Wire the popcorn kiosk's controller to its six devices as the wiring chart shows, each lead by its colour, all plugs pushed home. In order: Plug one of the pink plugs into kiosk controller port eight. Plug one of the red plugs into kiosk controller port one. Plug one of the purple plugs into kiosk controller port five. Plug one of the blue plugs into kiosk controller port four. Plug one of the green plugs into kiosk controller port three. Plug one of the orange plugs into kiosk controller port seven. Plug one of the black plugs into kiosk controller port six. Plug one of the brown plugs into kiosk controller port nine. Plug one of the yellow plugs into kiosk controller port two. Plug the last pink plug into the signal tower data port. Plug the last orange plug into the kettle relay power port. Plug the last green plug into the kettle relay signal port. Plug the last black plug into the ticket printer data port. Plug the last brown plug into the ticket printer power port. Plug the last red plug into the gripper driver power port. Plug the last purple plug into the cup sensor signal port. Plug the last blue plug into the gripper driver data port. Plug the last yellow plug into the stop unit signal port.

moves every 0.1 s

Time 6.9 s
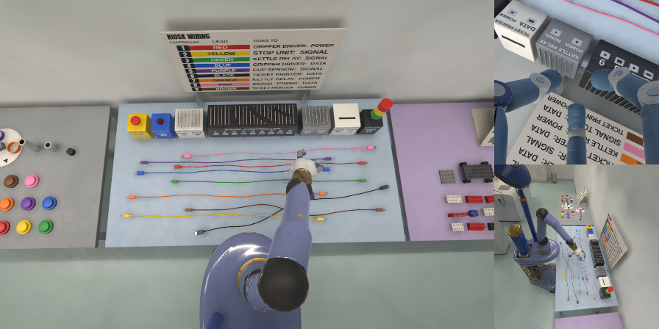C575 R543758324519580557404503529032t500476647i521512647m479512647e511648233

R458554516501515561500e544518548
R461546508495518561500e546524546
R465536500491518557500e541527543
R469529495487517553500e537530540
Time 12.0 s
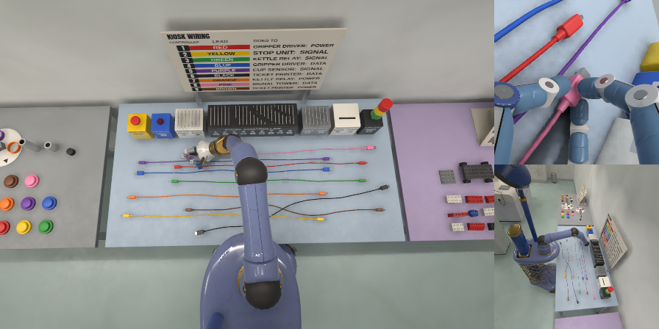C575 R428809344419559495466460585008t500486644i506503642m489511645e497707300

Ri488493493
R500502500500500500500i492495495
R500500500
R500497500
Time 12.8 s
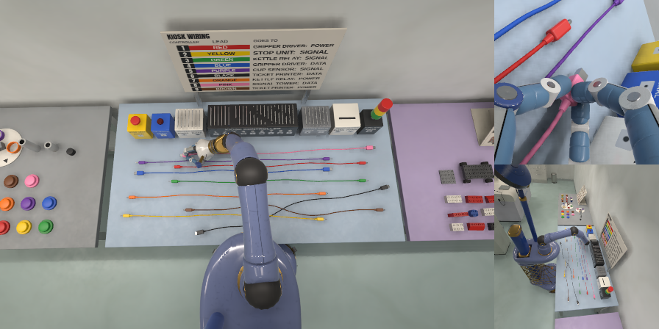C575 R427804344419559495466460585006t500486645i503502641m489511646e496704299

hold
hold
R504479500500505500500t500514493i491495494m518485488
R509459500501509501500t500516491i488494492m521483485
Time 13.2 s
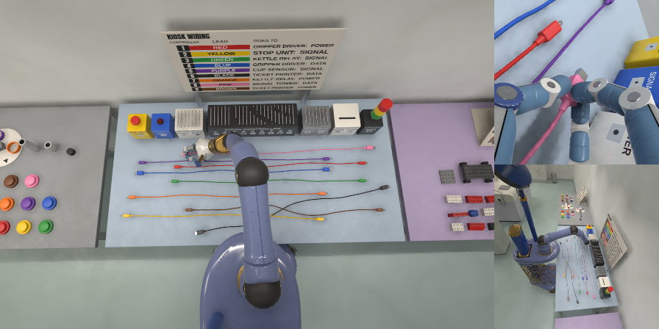C575 R428801344419559497468460586006t500486645i503501641m489511646e497700297

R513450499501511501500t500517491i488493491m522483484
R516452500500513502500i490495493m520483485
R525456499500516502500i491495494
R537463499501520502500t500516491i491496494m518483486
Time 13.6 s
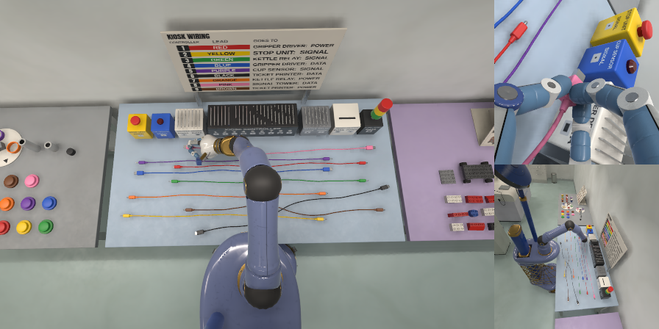C575 R438778345420557518491458590004t500486645i502500640m491511645e503680287

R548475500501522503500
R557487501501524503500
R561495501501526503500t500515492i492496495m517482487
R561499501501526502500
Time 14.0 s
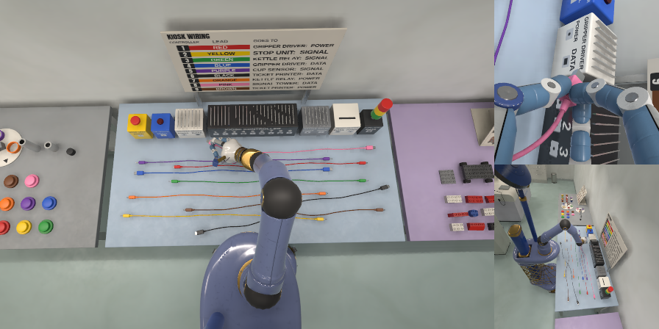C575 R459773346428554544522457588004t500486645i502500640m490511646e513669276

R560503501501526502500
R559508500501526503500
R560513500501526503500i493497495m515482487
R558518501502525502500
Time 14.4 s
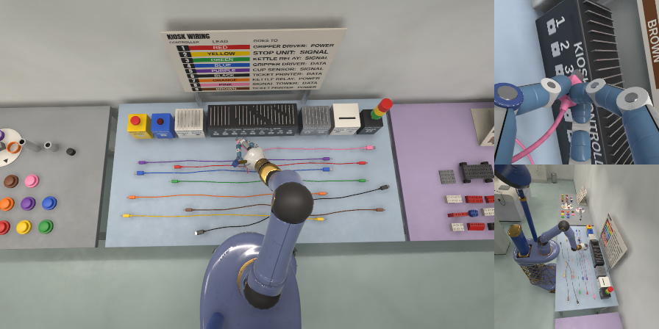C575 R490776347451550572559458569004t500486645i502500640m490511646e520668274

R556522502502525502500t500514492i494497496m514482488
R555525502502525502500
R555527502502525502500
R553529502502524502500t500515492i494498496m514482488
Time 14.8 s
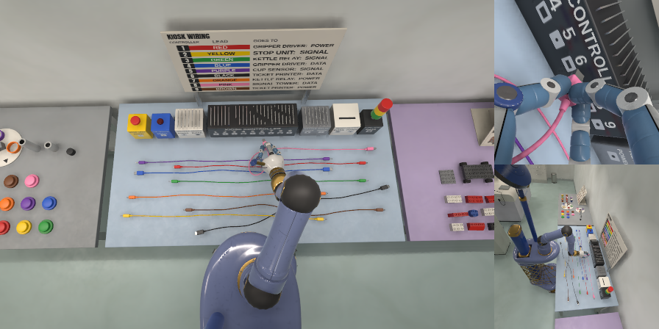C575 R515787349479547586581459542004t500486645i502500640m490511646e526676280

R546529506502522502500e509530521
R538528512501518502500
R521522518501511501500m514481487
R506515521
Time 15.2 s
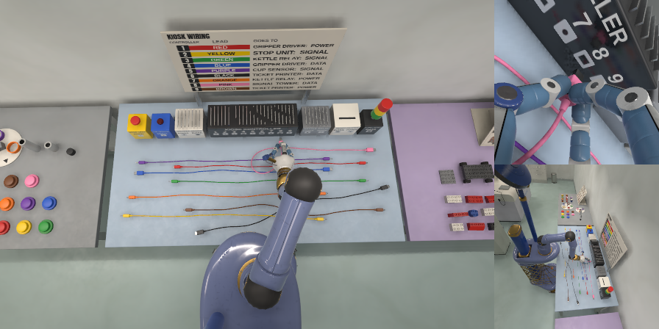C575 R530798355497545589589460523004t500486645i501500640m490511646e530688288

R498507515
hold
hold
R499500500
Rt500516491m514480487
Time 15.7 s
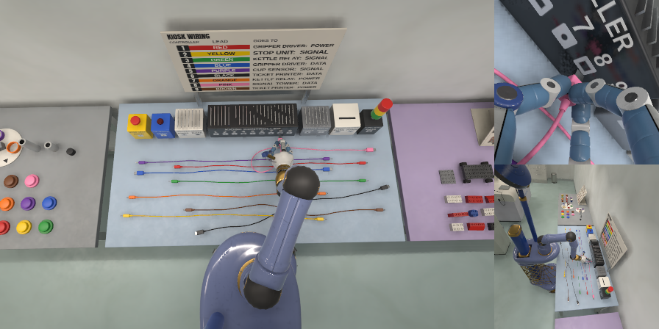C575 R529799357497545589589460523004t500486645i501500640m490511646e529690289

hold
hold
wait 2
R500502501504502501500m514479487
R501503502507503501500
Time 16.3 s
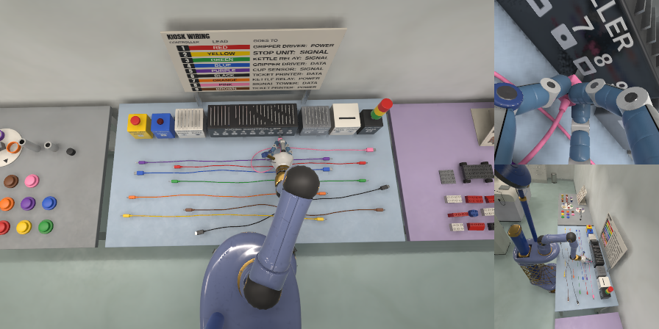C575 R529799357498543590589460521004t500486645i501500640m490511646e530692290

R501501505505502501500
R501500507
R500500507
R500500506i495498497m514478487
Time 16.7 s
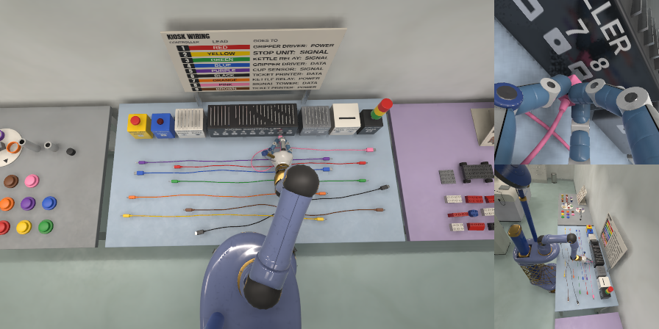C575 R529799360499539592590460518004t500486645i501500640m490510646e530695291

R500500507
R500500507
R500500505
Ri496498498
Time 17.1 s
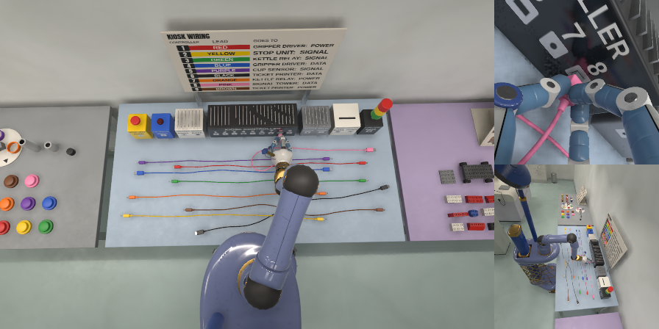C575 R529799362499539592590460518004t500485645i501500640m489510646e530695291

hold
hold
R500501505
R500502508
R500502512i497499499m515478486
